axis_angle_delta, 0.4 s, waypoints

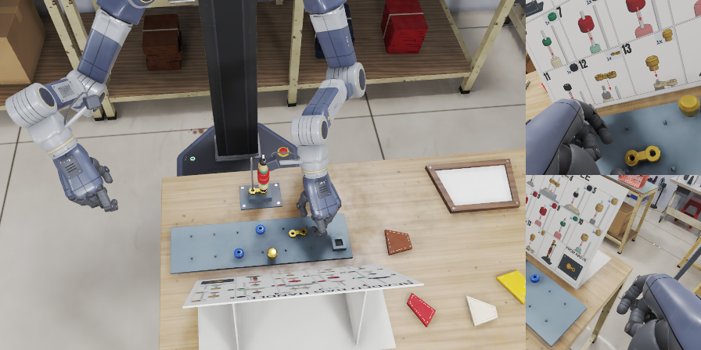R 528 -270 203, -9 33 -94, 97 26 0, 28, tips 16 17 107, 16 76 108, 6 44 74, -10 40 66, -22 39 59. L 551 151 40, 6 -16 -98, -92 -38 1, 17, tips 17 -24 107, 17 -69 108, 6 -43 74, -10 -40 66, -22 -39 60. Base. Camera 1102 -10 1101, -55 5 -83, 9 100 0

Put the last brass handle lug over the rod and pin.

right position: 0.0 0.0 0.0; thumb: 0.0 0.0 0.0; index: 0.0 0.1 0.0; middle: 0.0 0.0 0.0; ring: 0.0 0.0 0.0; little: 0.0 0.0 0.0
left position: 0.8 -1.2 -3.5; rotation: 0.20 -0.22 -0.95 1.1; gripper: 1.7; thumb: 0.0 -0.1 0.0; middle: 0.0 -0.1 0.0; ring: 0.0 0.0 0.0; little: 0.0 0.0 -0.1
base: 0.0 0.0 0.0
